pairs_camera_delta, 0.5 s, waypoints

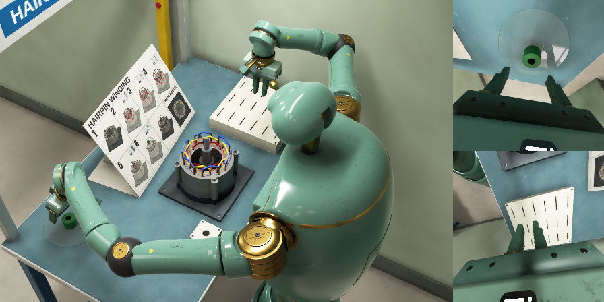R 107 -191 1660, -2 67 74, -87 -37 31, 18. L -476 169 1530, -33 48 81, -49 65 -58, 76. Base. Camera 1334, 2 -67 -74

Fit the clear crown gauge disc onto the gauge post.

R: position x=+0 y=+0 z=+0 | L: position x=+7 y=+39 z=+36 rotation rx=+0.2 ry=-0.1 rz=+0.1 | base forward=+0 left=+0 turn_left=+0.0
